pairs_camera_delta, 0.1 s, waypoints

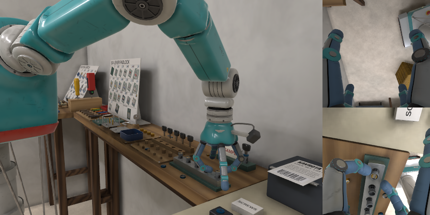R 135 155 632, 0 99 16, -100 0 5, 25, tips 0 -20 112, 91 0 113, 0 18 111, -91 0 113. L -712 -164 1263, 0 98 18, 96 5 -26, 126, tips 0 73 123, 73 0 123, 0 -73 123, -73 0 123. Base. Camera 294, 0 -98 -18

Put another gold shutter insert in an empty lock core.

R: position x=+0 y=-2 z=-1 rotation rx=+0.5 ry=+0.3 rz=+0.0 grip=+3 thumb thumb_x=+0 thumb_y=-1 thumb_z=-1 index index_x=+5 index_y=+0 index_z=-4 middle middle_x=+0 middle_y=+2 middle_z=+0 ring ring_x=-5 ring_y=+0 ring_z=-4 | L: rotation rx=+0.1 ry=+0.5 rz=-0.1 thumb thumb_x=+0 thumb_y=+0 thumb_z=+0 index index_x=+0 index_y=+0 index_z=-1 | base forward=+0 left=+0 turn_left=+0.0
